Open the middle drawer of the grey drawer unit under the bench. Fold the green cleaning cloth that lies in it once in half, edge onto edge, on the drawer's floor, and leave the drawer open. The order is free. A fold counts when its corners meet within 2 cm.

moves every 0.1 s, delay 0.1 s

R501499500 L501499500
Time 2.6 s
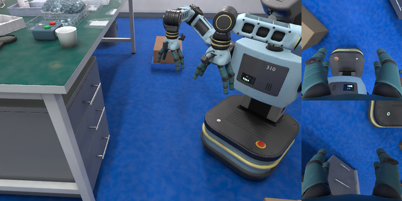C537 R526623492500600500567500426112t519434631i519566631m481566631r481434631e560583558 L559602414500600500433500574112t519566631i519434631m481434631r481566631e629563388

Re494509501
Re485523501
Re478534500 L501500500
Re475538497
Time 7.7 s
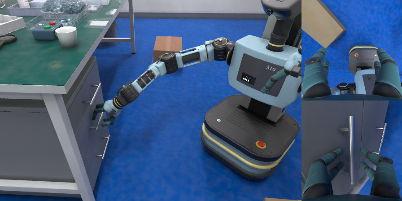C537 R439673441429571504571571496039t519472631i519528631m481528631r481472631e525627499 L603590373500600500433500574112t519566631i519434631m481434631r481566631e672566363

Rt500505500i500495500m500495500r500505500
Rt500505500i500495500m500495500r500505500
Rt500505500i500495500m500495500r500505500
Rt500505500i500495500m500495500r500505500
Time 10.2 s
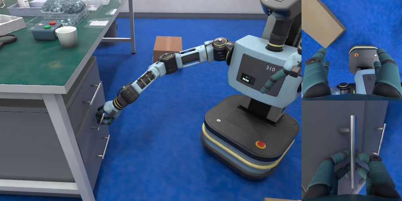C537 R441674441430571504571570496000t519498627i519505630m481506630r481498627e525628501 L602590373500600500433500574112t519566631i519434631m481434631r481566631e672566363

R544493498500500497500t500515491i500470478m500468477r500525482
R551494497500500496500t500522485i500462469m500461468r500533473
R558494497500500495500t500520486r500531474
R561493497500500495500t500519487
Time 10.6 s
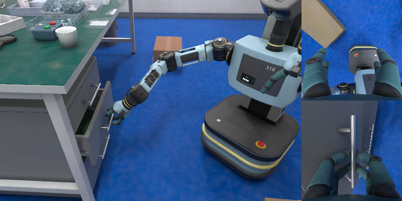C537 R455674440432573504573568496000t519499627i519506630m481507631r481499627e525628509 L602590373500600500433500574112t519566631i519434631m481434631r481566631e672566363

R563494497500500495500r500530475
R564494497500500495500
R564494497500500494500
R564494497500500494500i500461468
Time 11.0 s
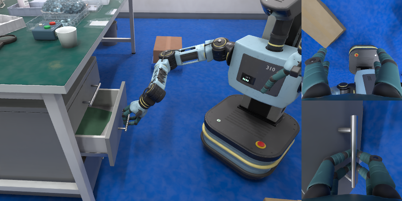C537 R476674439436577503577564496000t519499627i519507631m481507631r481499627e526629513 L602590373500600500433500574112t519566631i519434631m481434631r481566631e672566363

R564494497500500495500
R564495497500500496500
R564495497500500496500
R564496497500500496500
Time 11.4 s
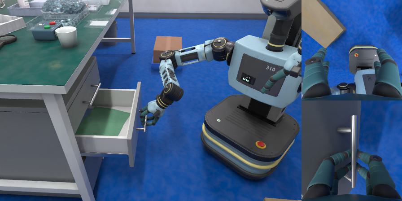C537 R495674438439580503579561496000t519499627i519507631m481507631r481499627e526631513 L602590373500600500433500574112t519566631i519434631m481434631r481566631e672566363

R564496497500500496500
R564497497500500495500
R564497498500500495500
R564497498500500494500
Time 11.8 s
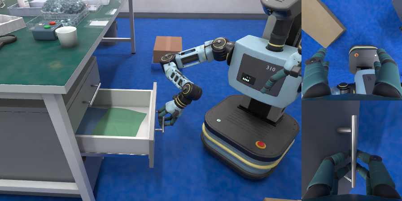C537 R516674437443582502582557496000t519499627i519507631m481507631r481499627e527634509 L603590373500600500433500574112t519566631i519434631m481434631r481566631e672566363

R562498498500500494500
R557498498501500495500
R549498498501500496500
R541498499501500496500
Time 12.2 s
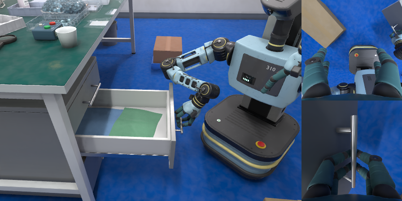C537 R540675436448585502585552496000t518499627i519507631m481507631r481499627e527634497 L603590373500600500433500574112t519566631i519434631m481434631r481566631e672566363

R531498500
R523498500500500497500
R514498500
hold
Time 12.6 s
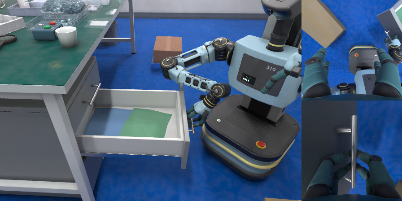C537 R549675436450586502586550496000t518499627i519507631m481507631r481499627e527630492 L603590372500600500433500574112t519566631i519434631m481434631r481566631e672566363

hold
hold
R500499500500500500500
hold
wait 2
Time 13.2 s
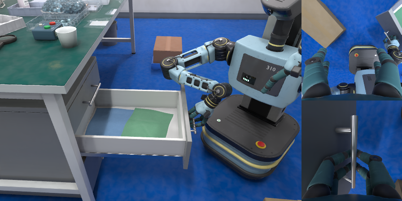C537 R550675436451587502587549496000t518499627i519507631m481507631r481499627e527630491 L603590373500600500433500574112t519566631i519434631m481434631r481566631e672566363

Rt500516490i500465473m500465472r500527479
Rt500504499i500483491m500483490r500510495
R501499501t500490503i500505500m500505500r500491503
Rt500477503i500517500m500517500r500478503
Rt500479503i500517500r500478503
hold
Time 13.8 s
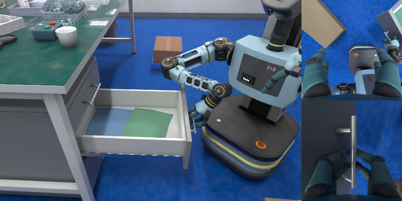C537 R551675436451587502587549496016t518484630i519516631m481516631r481487630e527630491 L603590373500600500433500574112t519566631i519434631m481434631r481566631e672566363

Ri500505500
Rm500502500
R499499500
R503492500t500498501e497486495
R509481500500500499500m500499500r500500501e496473488
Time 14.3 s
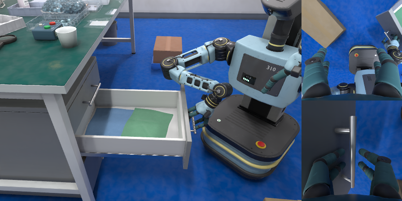C537 R551675436450587502587550496031t518477631i519524631m481524631r481477631e527630491 L603590373500600500433500574112t519566631i519434631m481434631r481566631e672566363

R510467500e495461486
R506454500t500501500r500501500e496453488
R500444500e496449495
R495439501e498444503
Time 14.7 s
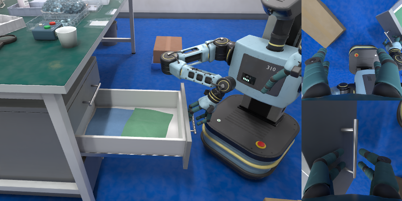C537 R553663435451587502587549496032t518475632i519524631m481524631r481477631e525614487 L603590373500600500433500574112t519566631i519434631m481434631r481566631e671567363

R487439497e500442510
R480442491500501499500e504440514
R470454480500501498500e507446514
R462468470500502497500e509455509
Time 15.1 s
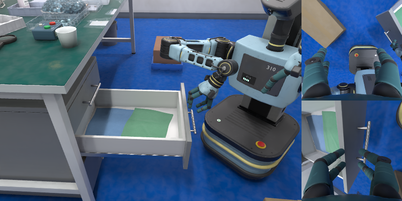C537 R549645434451587502587549496032t518476632i519524631m481523631r481477631e525599489 L603590373500600500433500574112t519566631i519434631m481434631r481566631e672566363

R456482463499502496500e509468502
R452491459499502496500e507484492
R451499458498502495500e504498485
R451505458498502494500e502507481
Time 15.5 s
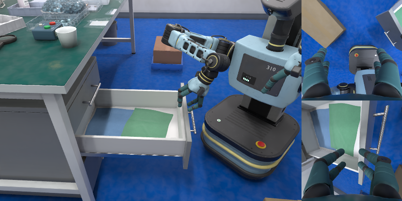C537 R536637423456590504589544494032t518476632i519524631m481523631r481477631e528587490 L603590373500600500433500574112t519566631i519434631m481434631r481566631e672566363

R455516464497503490500
R461528473497505486500
R470539483496506483500
R479545492496507481500
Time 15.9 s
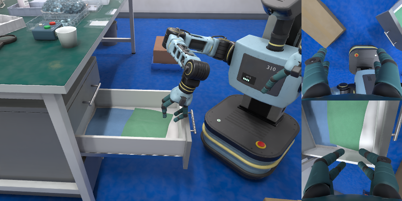C537 R520641410467594504594533489032t518476632i519524631m481523631r481477631e528591484 L603590373500600500433500574112t519566631i519434631m481434631r481566631e672566363

R485545498496507481500
R488543501497507483500
R491536501497506486500
R494528501498505489500
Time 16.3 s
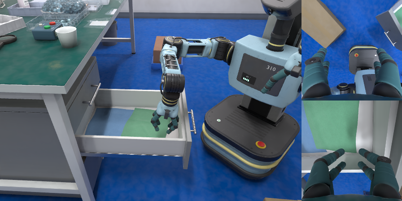C537 R514656408490599502597511480032t518476632i519524631m481523631r481477631e526601483 L603590373500600500433500574112t519566631i519434631m481434631r481566631e672566363

R496518501498503492500
hold
hold
hold
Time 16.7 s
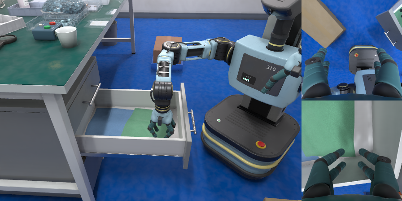C537 R513664408501600500597499476032t518476632i519524631m481523631r481477631e525606483 L603590373500600500433500574112t519566631i519434631m481434631r481566631e672566363

R495508504500499501500
R490517507
R484529511500498501500
R482537512500497501500
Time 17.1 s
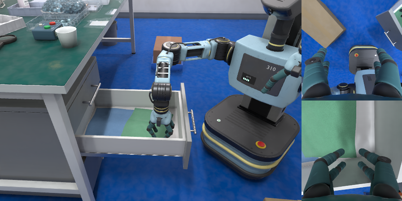C537 R511667409500600500597500477032t518476632i519524631m481523631r481477631e525607484 L603590373500600500433500574112t519566631i519434631m481434631r481566631e672566363

R485540510
R490537506
R496528503
R499519501
